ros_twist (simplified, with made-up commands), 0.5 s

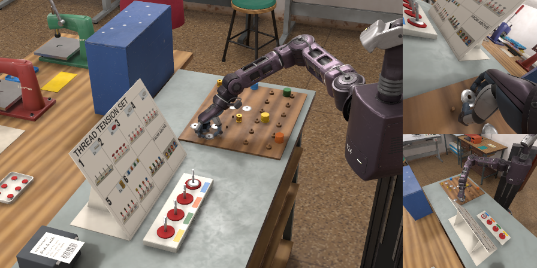R 428 -429 8, 1 21 -98, 100 -1 0, 19, tips 14 17 90, 14 60 92, 5 36 62, -9 34 55, -18 33 50. Base. Camera 834 1130 1127, -19 -80 -57, -97 25 -2

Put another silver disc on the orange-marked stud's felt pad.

twist: {linear: {x: 0.000, y: 0.000, z: 0.044}, angular: {x: 0.00, y: 0.00, z: 0.00}}
gripper: {position: 0.004}
thumb: {thumb_x: 0.000, thumb_y: 0.013, thumb_z: -0.002}
index: {index_x: 0.001, index_y: -0.012, index_z: -0.004}
middle: {middle_x: 0.000, middle_y: 0.000, middle_z: -0.007}
ring: {ring_x: 0.000, ring_y: 0.002, ring_z: -0.006}
little: {little_x: 0.000, little_y: 0.002, little_z: -0.008}
cmd_vel: {linear: {x: 0.000, y: 0.000}, angular: {z: 0.000}}
